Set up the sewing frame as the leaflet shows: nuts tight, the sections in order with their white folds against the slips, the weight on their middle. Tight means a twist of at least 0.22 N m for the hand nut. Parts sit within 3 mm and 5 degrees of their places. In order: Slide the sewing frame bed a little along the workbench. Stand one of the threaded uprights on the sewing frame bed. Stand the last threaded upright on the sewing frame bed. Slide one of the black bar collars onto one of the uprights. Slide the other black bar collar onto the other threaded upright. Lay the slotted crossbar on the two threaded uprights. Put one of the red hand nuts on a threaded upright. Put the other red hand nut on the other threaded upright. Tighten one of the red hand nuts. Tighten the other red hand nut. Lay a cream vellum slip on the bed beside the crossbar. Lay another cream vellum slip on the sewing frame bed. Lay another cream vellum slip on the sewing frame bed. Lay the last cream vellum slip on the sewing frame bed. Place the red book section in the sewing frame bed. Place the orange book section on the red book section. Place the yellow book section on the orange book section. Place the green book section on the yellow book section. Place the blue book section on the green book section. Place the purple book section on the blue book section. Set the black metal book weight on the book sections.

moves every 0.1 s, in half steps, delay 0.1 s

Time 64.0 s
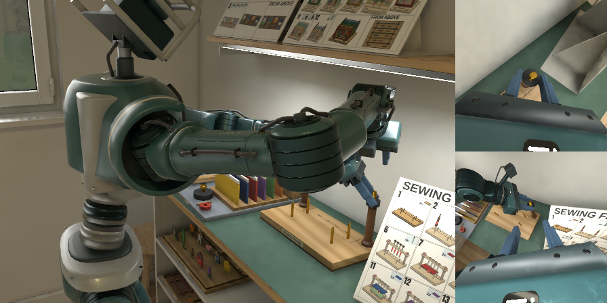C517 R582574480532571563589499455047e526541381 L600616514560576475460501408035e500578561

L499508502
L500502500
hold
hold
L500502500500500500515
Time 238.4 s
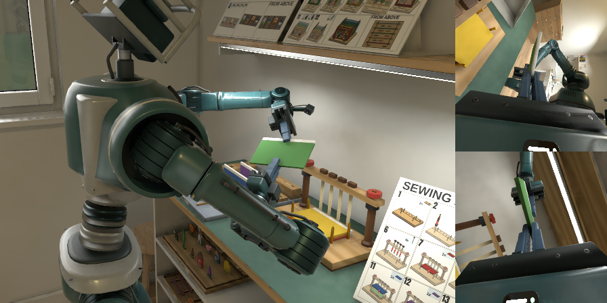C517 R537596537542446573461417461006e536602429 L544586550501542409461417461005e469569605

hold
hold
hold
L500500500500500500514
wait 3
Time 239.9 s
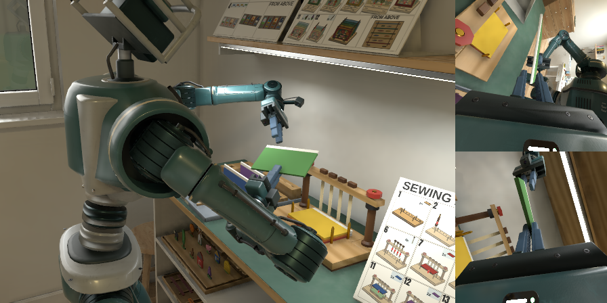C517 R539602534552456573467410470005e534604426 L537589567501554416448429453019e462566610

R544546495475524536500 L440566570537520471500
R542546497474524538500 L440568570537520471500e422498524
R541546499474524538500 L440568570538520469500e419494521
R541546499474526538500 L443568569538520469500e418498516
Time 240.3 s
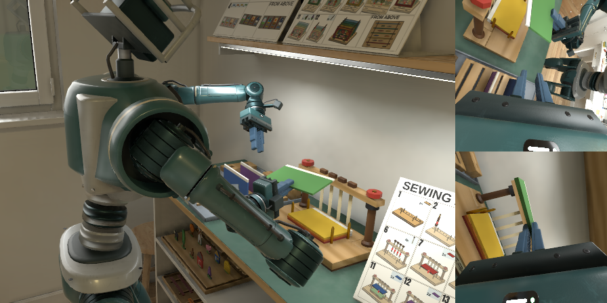C517 R548612533573488567491401492005e533606426 L524604583505575434427457446019e446566615

R541544499474524538500 L445564566534518471500e417498510
R537542498477522538500 L450558563533518472500
R530536497480520530500 L457546550527514478500
R520524497486514519500 L473530532518508486500
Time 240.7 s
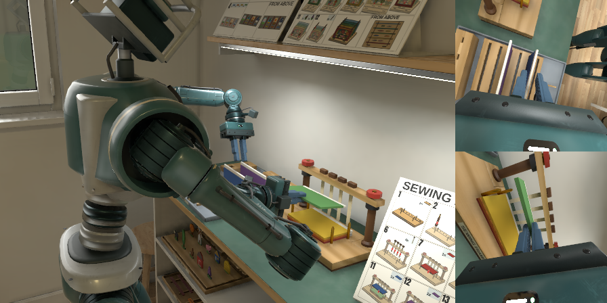C517 R557622533582522552519403511005e533606432 L512618598515588455414490451019e428565618

R512514497492508511500 L486518519510506493500
hold
hold
hold
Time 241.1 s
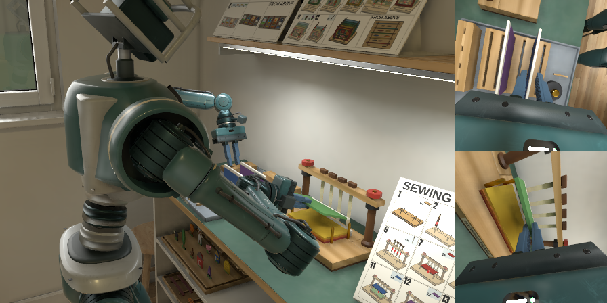C517 R560626533583534544530406517005e533606436 L508623602520590462411500455019e422565617

R505510504 L501508496500498500500
R511522508503500500500 L502520491
R513532510 L504532485
R513532510e498504506 L507538480
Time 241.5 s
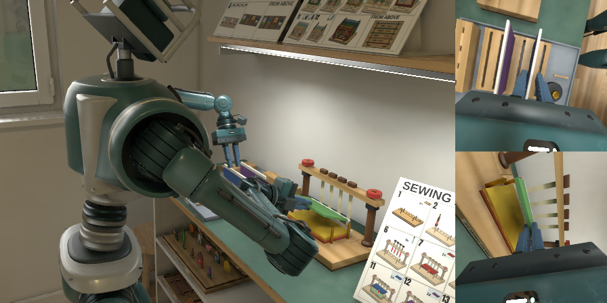C517 R561628533583534544530406516005e533606436 L508624601520591462411500454019e422566617

R510528507e501502506 L506534482
R508520503500500500517 L504524491500498500481
R503514500496500505500 L502512497
R498510499493500512500
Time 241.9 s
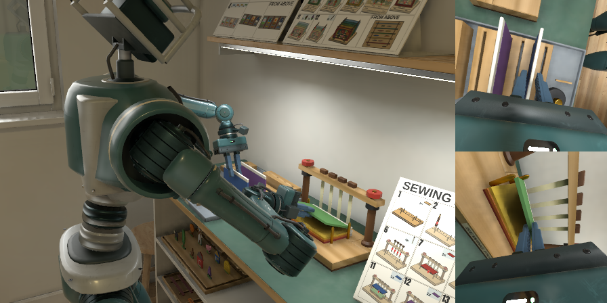C517 R563634535583534544530406515006e532607437 L509632598520591462411500454017e424568617

R498510499490500520500
R495512496488500526500
R486510492488500523500
R477506488490500520500
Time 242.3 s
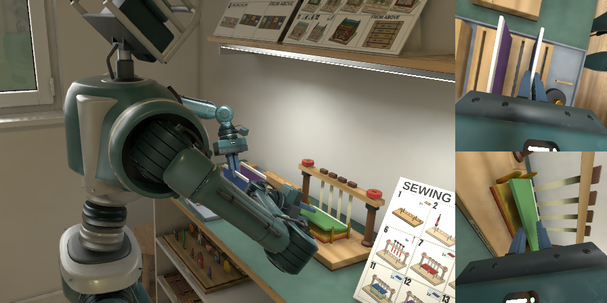C517 R562636534577548541542412522022e533606438 L509632598520591462412500453005e424568617

R475502486494500511500
R477500488
R486500492
L500498500
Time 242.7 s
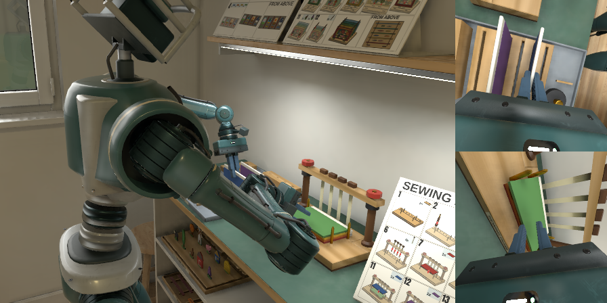C517 R557637532573556539550417526022e533606437 L509632598520591462412500453005e424568617

L500488500
L500476500
L500468500
L500464500
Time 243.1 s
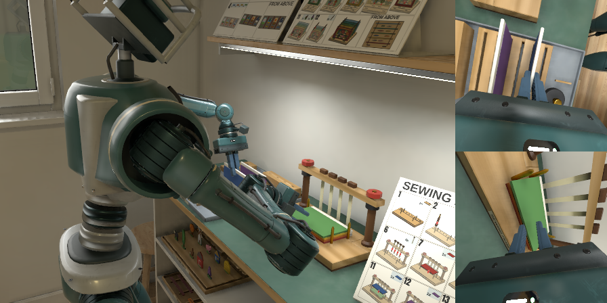C517 R557637531573556539550417526022e533606436 L509629598520591462411500454005e424568617

L500466500
L500474500
L500486500
hold
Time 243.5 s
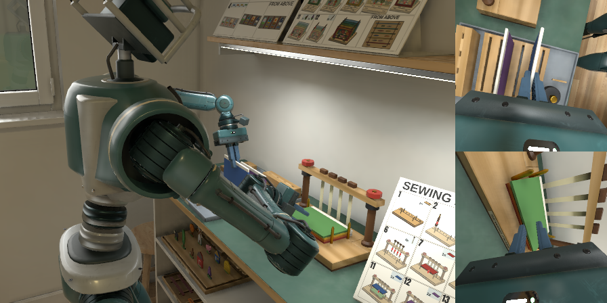C517 R557637531573556539550417526022e533606436 L509622598520591463412500453005e423566617

hold
R500508500
R502514501500498497500
R506512505501498496500
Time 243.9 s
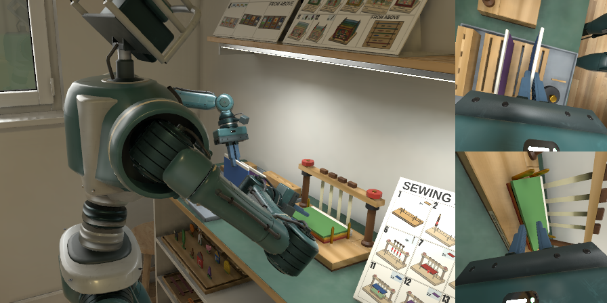C517 R557638531573556539549417526022e533606436 L509622598520591463412500453005e423566617

R512506507
R512500507
R509498504
R498496499
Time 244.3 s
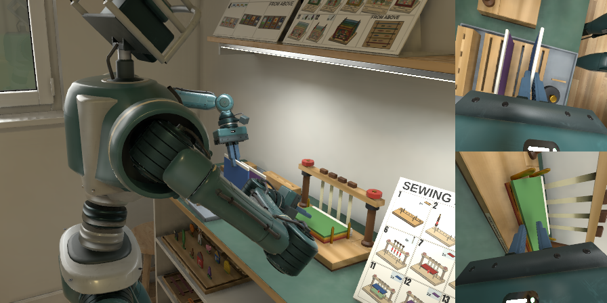C517 R559639533574555540548416526022e533607437 L509622598520591463412500453005e423566617

R491492496
R488492493
R488494493
R491496496e503494500
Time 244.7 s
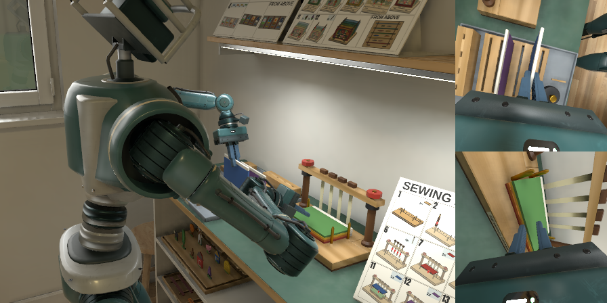C517 R558638532574555540548416526022e533607436 L509622598520591463412500453005e423566617

hold
hold
hold
R497492500504498495500 L500486500
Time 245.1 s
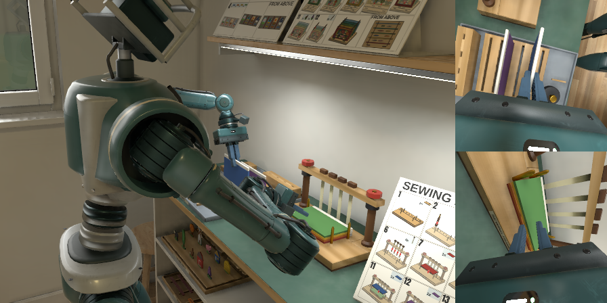C517 R557637531574555540548416526022e533606436 L509622598520591463412500453005e423566617

R494484501508494489500 L502472497497500500500
R487472500514488478500 L510452483492496507500
R480460503521482468500 L521436468486492512500
R478450503527478465500 L535434451476488519500e556492499
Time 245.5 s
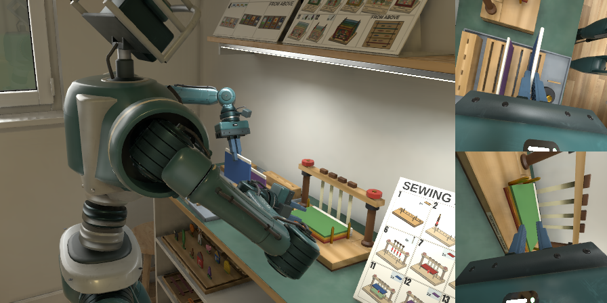C517 R555633532577542549536409522022e533606433 L511614595518590459413495452005e425565618

R473446502528476463500 L545440434468486526500e574496495
R470446503527476460500 L553450423466484529500e583502490
R470448503527478460500 L557458418464480531500e584504485
R470446500529478462500 L559460419462480531500e580506480
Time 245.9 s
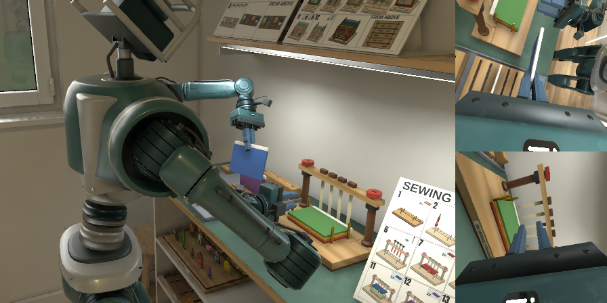C517 R549621532574508567506400505022e532606425 L521602581507580440422467446005e440564617

R468444499530476460500 L559462419462480531500e575508477
R466446499529476459500 L560460417462480531500
R466446499527476460500e508488493 L560460420463480529500
R467448498526478462500e510484500 L554462428464482528500
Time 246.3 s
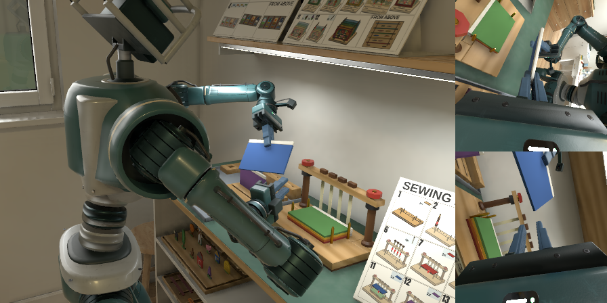C517 R541609532558473577478404482022e531606420 L535593563501560420442435451005e457566612

R468454496525480466500e510486503 L548466436469484524500
R475466496519484474500 L538474453477488518500
R484480498512490484500 L523484472487492510500
R493490500506496492500 L510494487494496505500
